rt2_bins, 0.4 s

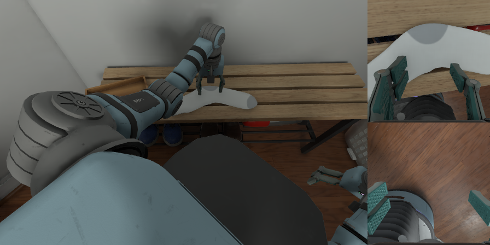R 454 -212 490, 0 0 -100, 0 -100 0, 120. L 503 310 513, 5 -8 -100, 63 -77 9, 70. Camera 82 47 1079, 36 35 -86, 69 -72 -1

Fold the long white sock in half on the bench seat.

0 128 128 128 128 128 128 0 140 134 100 139 140 128 106
